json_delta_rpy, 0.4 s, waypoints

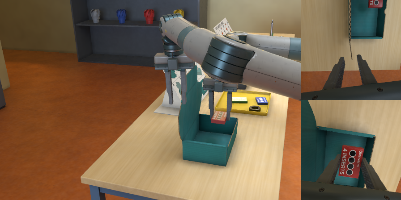R 501 -14 899, -1 -1 -100, -100 1 1, 55. L 611 203 1046, -5 0 -100, -99 -13 5, 35. Base. Camera 282 1271 1511, 35 -86 -38, -93 -35 -5

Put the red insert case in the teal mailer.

{"right": {"position": {"x": 0.5, "y": 76.4, "z": -27.6}, "rotation": {"roll": 0.4, "pitch": -0.5, "yaw": 0.0}, "grip": 0.36}, "left": {"position": {"x": -0.1, "y": 0.4, "z": -0.1}}, "base": {"forward": 0.0, "left": 0.1, "turn_left": 0.0}}
